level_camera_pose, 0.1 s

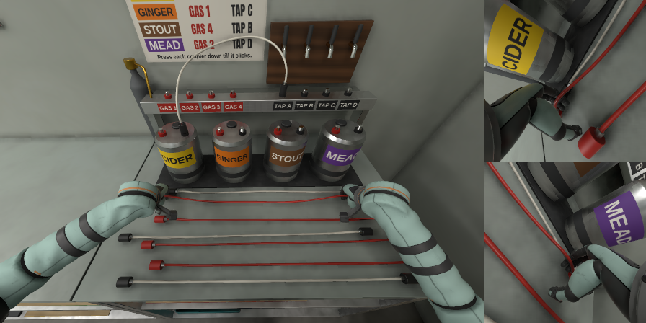R 333 510 306, 26 97 0, 0 0 100, 41, tips 13 12 104, 18 66 106, 3 66 105. L -270 511 314, -26 97 0, 0 0 -100, 42, tips 13 -12 104, 18 -67 105, 3 -66 105. Base. Head 0 32. Camera 532, -1 71 70, 100 1 0
R583628326526597500500500600041t500500500i500500500m500500500 L432628328474597500500500400042t500500500i500500500m500500500 B500500500 E500500

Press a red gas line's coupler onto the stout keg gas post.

R583627326526597500500500600043t500498500i500502500m500502500 L432628328474597500500500400043t500502500i500498500m500498500
